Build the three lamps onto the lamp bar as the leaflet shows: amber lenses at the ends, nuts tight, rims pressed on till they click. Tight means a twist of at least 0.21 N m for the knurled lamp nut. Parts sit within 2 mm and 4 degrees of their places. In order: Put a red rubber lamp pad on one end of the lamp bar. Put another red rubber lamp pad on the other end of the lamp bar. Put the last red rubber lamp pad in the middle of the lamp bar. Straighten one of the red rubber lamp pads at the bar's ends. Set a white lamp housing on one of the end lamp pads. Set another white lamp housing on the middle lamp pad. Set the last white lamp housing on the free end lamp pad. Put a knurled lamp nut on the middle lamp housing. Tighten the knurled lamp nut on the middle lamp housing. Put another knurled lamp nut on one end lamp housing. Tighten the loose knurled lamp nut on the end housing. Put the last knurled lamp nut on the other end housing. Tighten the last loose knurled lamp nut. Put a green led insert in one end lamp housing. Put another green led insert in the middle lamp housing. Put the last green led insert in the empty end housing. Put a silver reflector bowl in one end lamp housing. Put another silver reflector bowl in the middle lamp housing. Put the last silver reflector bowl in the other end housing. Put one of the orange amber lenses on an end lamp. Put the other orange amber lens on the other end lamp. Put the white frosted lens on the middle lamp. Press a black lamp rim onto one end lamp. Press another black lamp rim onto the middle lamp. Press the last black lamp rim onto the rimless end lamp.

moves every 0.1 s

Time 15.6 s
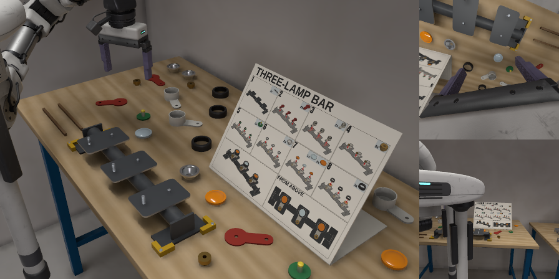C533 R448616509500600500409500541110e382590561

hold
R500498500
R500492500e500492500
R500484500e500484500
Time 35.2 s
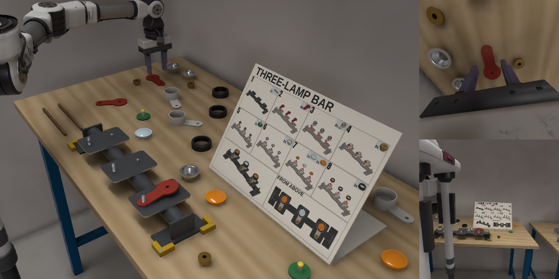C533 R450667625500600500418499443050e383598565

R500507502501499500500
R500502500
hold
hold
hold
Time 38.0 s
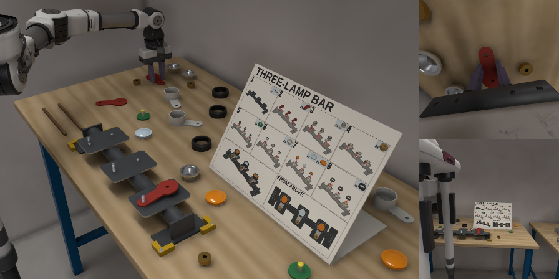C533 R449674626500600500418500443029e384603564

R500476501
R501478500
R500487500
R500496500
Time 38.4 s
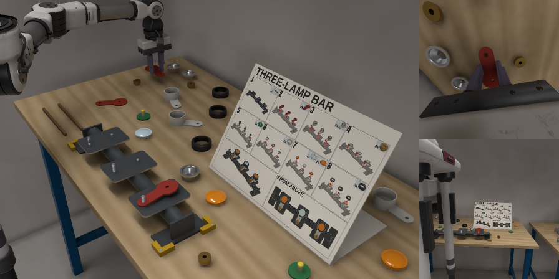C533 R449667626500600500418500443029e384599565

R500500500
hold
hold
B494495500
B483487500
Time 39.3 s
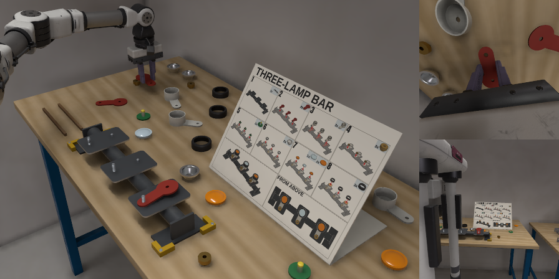C533 R443667604500600500418500443029e378599545

B454465500
B458468501
B466474501
B475481500
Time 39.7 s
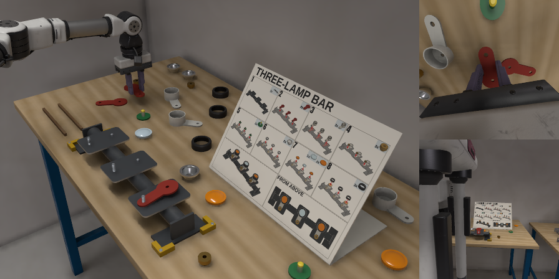C533 R436666583500600500418500443029e371599523

B487490500
hold
hold
hold
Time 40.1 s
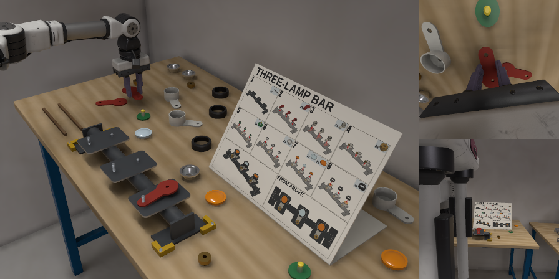C533 R436667581500600500418500443029e370599519

hold
hold
hold
hold
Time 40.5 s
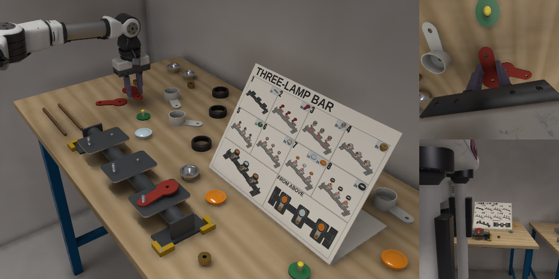C533 R436667581500600500418500443029e370599519

R499497491500503500500
R497493482500506500500
R494489473500510500500
R494487466499515500500
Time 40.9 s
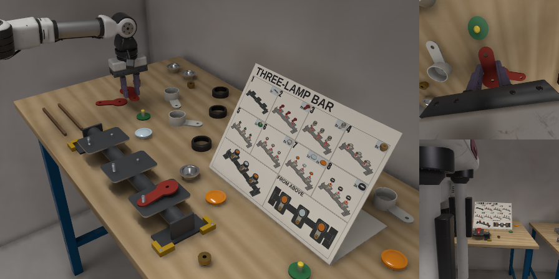C533 R434664572500600501412500453029e363596519

R493484459499520500500
R492482454499525500500
R492480452499529500500
R492480451499531500500
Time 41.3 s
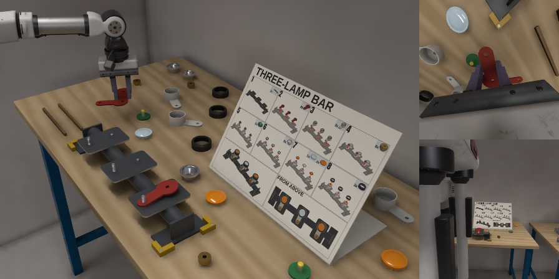C533 R432656552500600501400500490029e350591517

R491481451500533500500
R491482451500534500500
R491483450499533501500
R492486450499532501500
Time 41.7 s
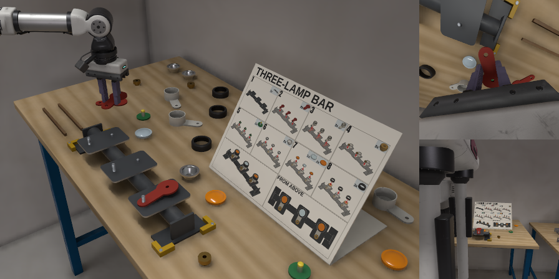C533 R428648531500600501408500538029e340586513

R492490450499531500500
R491495450499529500500
R492501453499524500500
R493507459499520500500
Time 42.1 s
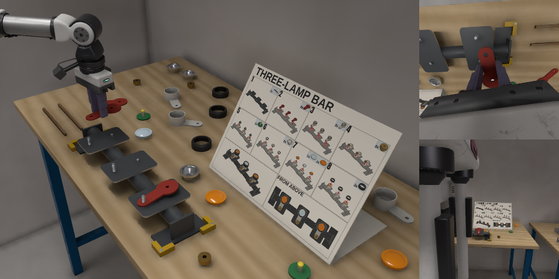C533 R425647510500600500430500571029e335585511

R495513469499515500500
R496517479500510500500
R498517489500506500500
R500514496
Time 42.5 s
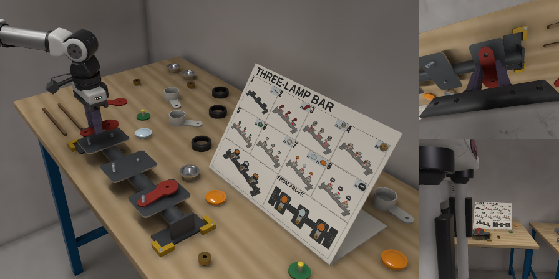C533 R424654503500600500440500580029e333588511

R500508499500501500500
hold
hold
hold
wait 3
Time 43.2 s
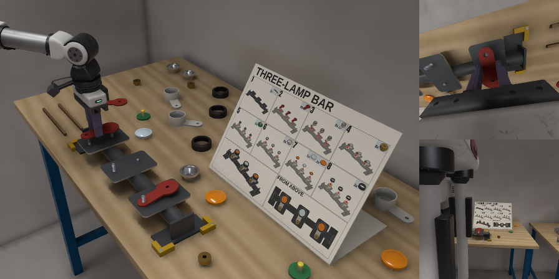C533 R424655502500600500441500580029e334589511

R501500501
hold
R500500501
hold
hold
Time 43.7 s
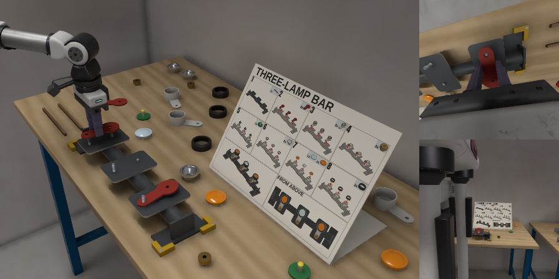C533 R424655503500600500441500580029e334589511

R501500501
R503501502
R502503502
R501504501
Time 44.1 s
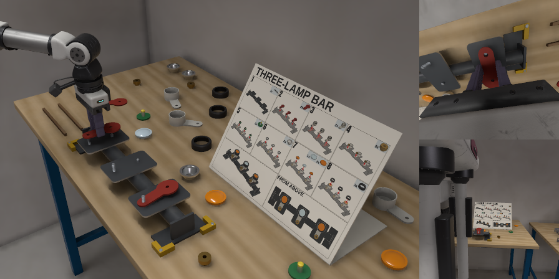C533 R424656504500600500441500580029e334589511

R500504500
R500505500
R500505500
R500505500
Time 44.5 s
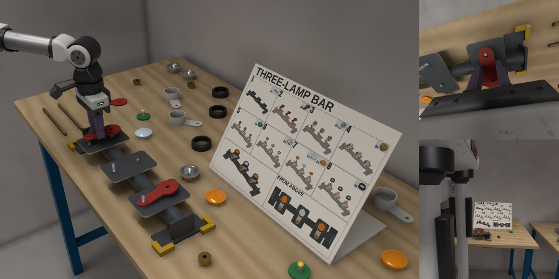C533 R424658503500600500440500580029e335590511

hold
hold
hold
R500502500
R500504500
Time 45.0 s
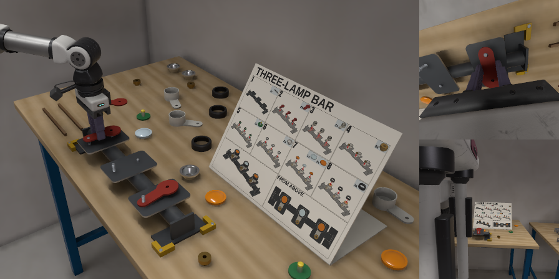C533 R424659503500600500440500580029e335591511

R500507500
R500508500
R500508500
R500506500
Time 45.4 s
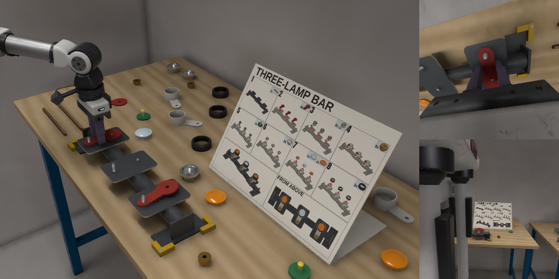C533 R424662503500600500441500580029e335592512

hold
R500501500
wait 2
R500501500499500500516
hold
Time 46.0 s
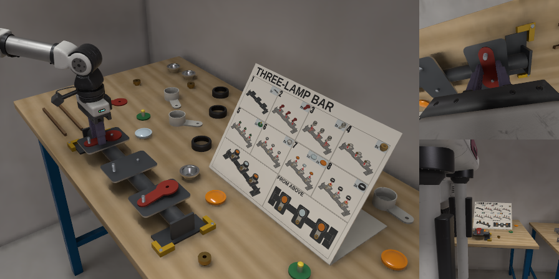C533 R424662503500600500441500580029e335592512

R500502500500500500500
hold
hold
hold
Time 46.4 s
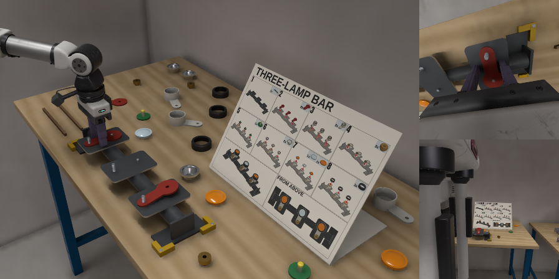C533 R425662503500600500441500580044e335592512

hold
hold
R499492502
R499482503500499500506
R499476504500495500500
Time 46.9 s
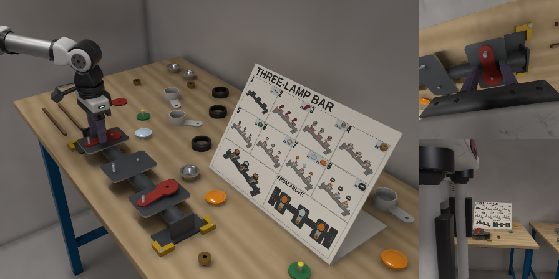C533 R424659504500600500440500580045e335590511

R498476509500490500500
R497479520500484500500
R496483530500478500500
R496488538500471500500
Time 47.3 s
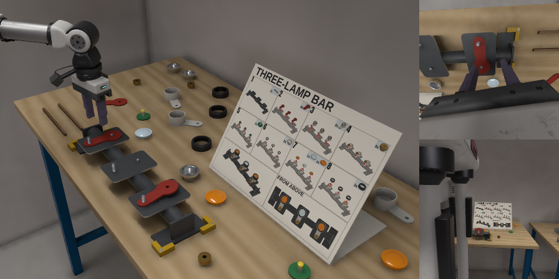C533 R423649514500600500420500560050e332585510

R495492543500465500500
R495497543499463500500e500500500
R495500541500462500500e502502501
R495502540500462501500
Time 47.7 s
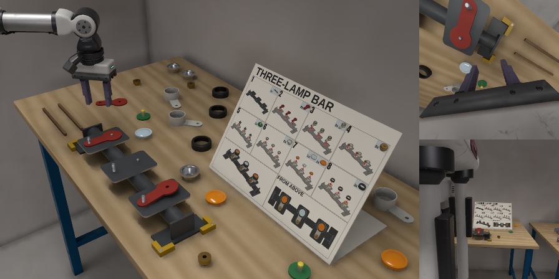C533 R421648530500600500401500514050e332585510

R495503539500462501500
R496504537501462500500
R496506536501463500500
R495507536500463500500
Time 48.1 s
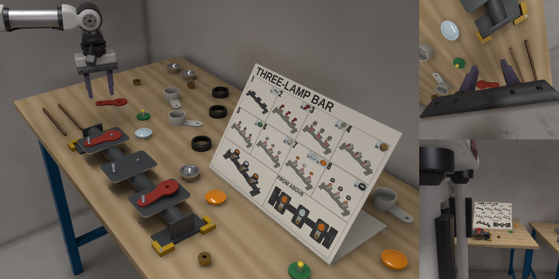C533 R418649546500600500409500458050e335585511

R495508537500462500500
R496509538501462500500
R496511538501462500500
R495513539501463500500
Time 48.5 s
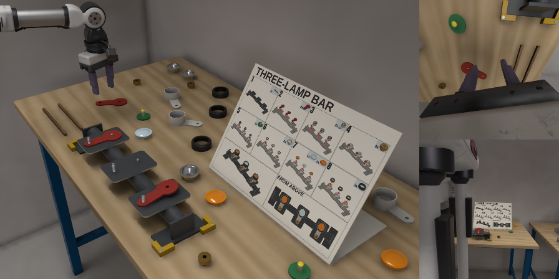C533 R416653563500600500447500415050e341587513

R495514539500464500500
R496516537500468500500
R496519533501473500500
R497519526501479500500
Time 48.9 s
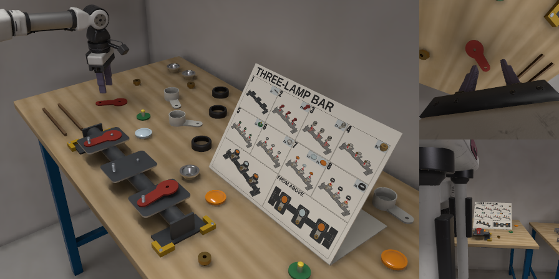C533 R414660578500600499493499400050e349592516

R498519518501484500500
R499517510501489500500
R500513505501494500500
R500507502500497500500
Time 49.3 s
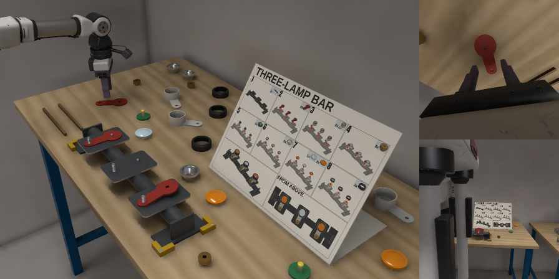C533 R413668584500600500511500401050e353596517

hold
hold
hold
hold
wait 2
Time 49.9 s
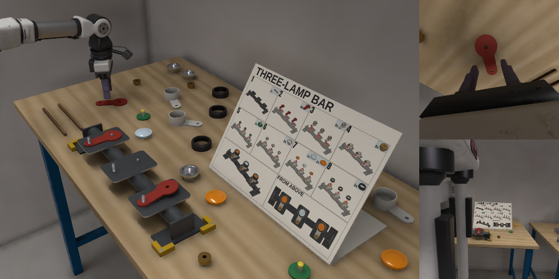C533 R413668584500600500512500401050e353596517

R499506500
R498512499
R498516499
R499516500
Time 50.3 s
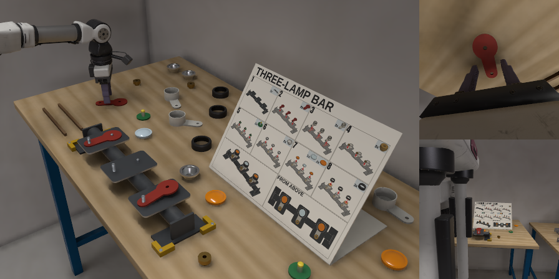C533 R412673584500600500512500401050e353598517

R499513500
R500509500
R500505500
hold
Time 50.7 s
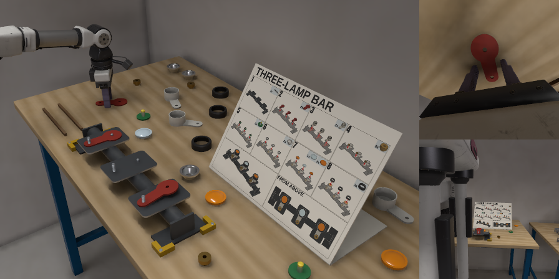C533 R412676584500600500512500401050e353600517

R500501500500500500460
R500501500500500500460
R500501500500500500460
hold
R500501499500500500462
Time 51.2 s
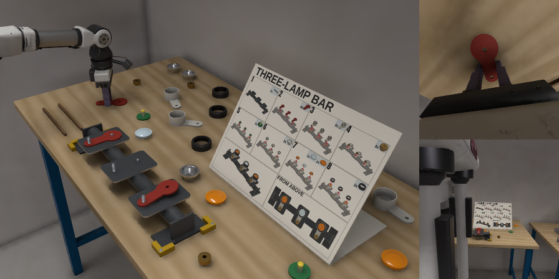C533 R412676584500600500512500401029e353600517

hold
hold
hold
R500491500
R500482500
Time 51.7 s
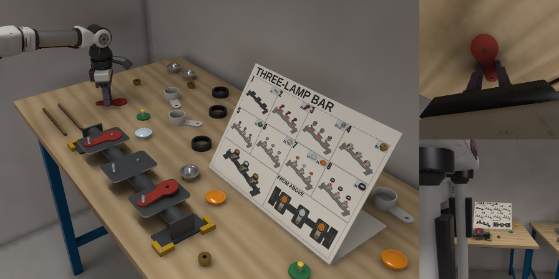C533 R412675584500600500512500401029e352600517

R500477501
R500478500
R500487500
hold
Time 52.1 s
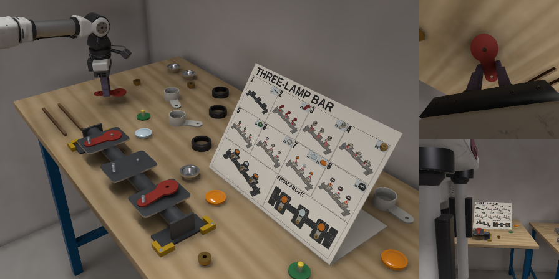C533 R412667584500600500512500401029e352595517

R500500500
hold
R501499499
R503498491
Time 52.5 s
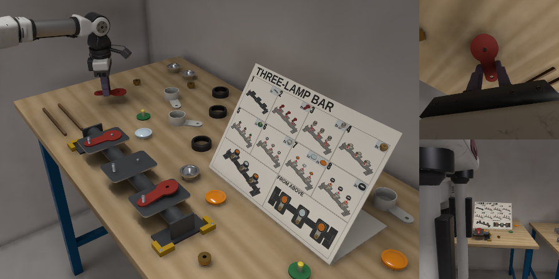C533 R412667583500600500512500401029e352595517

R505496481500499500500
R508494471500497500500
R510492463499496500500
R513490457499495500500
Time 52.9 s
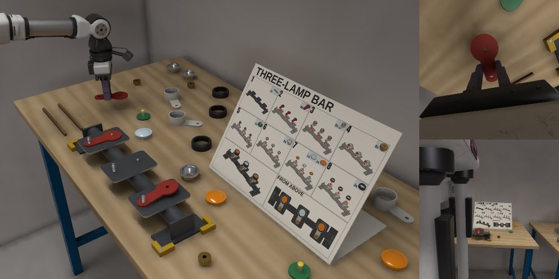C533 R417663567500600501518501402029e344590515

R514489453499494500500
R514487451499494500500e488489495
R514487451499493500500e491490496
R515487451499492500500
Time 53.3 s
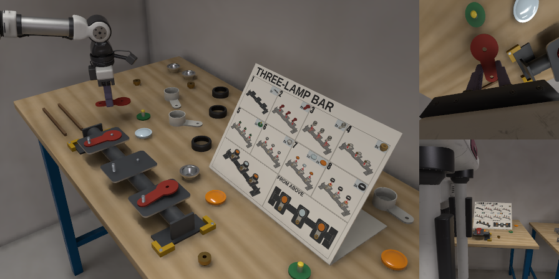C533 R423658549500600500526500404029e341586513

R515486452499492500500
R515486452500493500500
R514486451500493500500
R514487451499492500500
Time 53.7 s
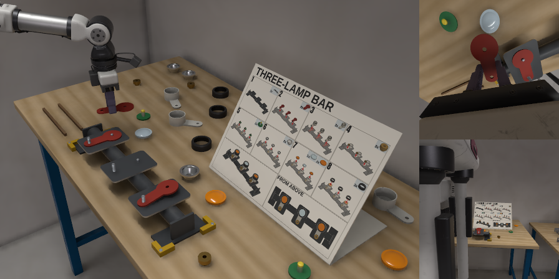C533 R429652528500600501537501407029e341580512

R514487451499492500500
R515488451499492500500
R515489451499493500500
R514491451499493500500
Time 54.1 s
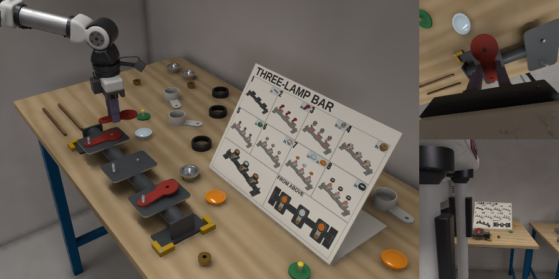C533 R436647506500600500548500412029e346574513

R514493451500493500500
R514496451500494501500
R514498451499495500500e530496503
R514503455499495500500
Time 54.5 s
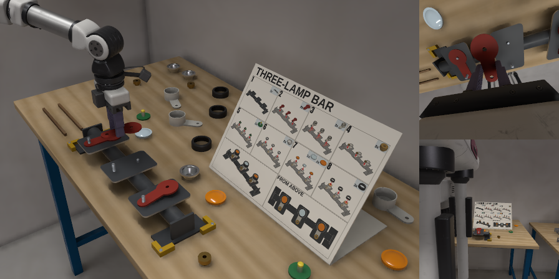C533 R443646485500600500555500417029e357570514

R512508460499496500500
R508514470500497500500
R505518480500498500500
R503517491
